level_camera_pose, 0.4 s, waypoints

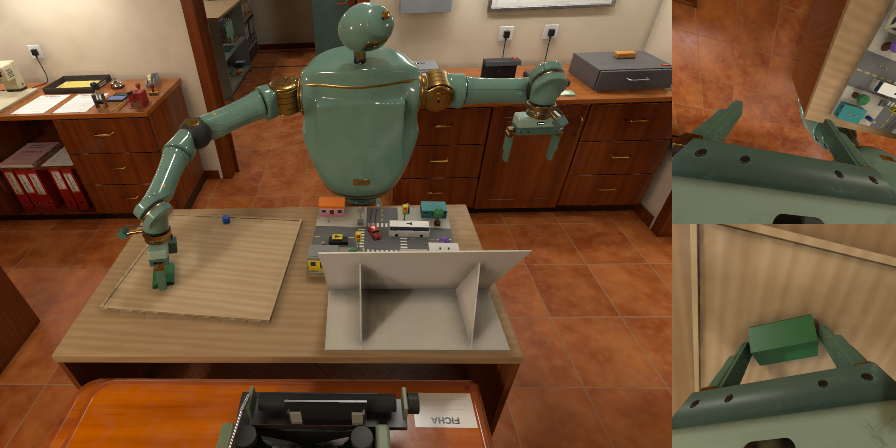R -519 789 836, -16 99 -6, -31 0 95, 94. L 510 570 1030, 0 100 0, -100 0 2, 110. Base. Camera 812, -3 61 79, 100 4 0
R370697459484599494469500595094 L627642508500600500400500502110 B500500500

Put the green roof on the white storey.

R370697459484599495470500595071
